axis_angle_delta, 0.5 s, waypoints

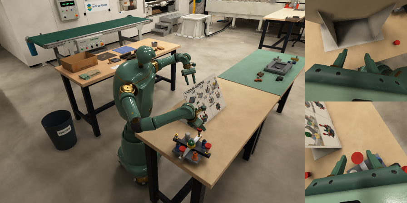R 615 -278 148, 34 46 -82, 80 -60 0, 60. L 457 191 196, 37 -43 -82, -75 -66 0, 52. Base. Camera 710 -1238 953, -33 77 -55, 93 37 -5

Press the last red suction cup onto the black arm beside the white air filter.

right position: -6.5 3.7 1.8; rotation: -0.08 0.02 1.00 14.6
left position: 0.0 0.0 0.0
base: 0.0 0.0 0.0
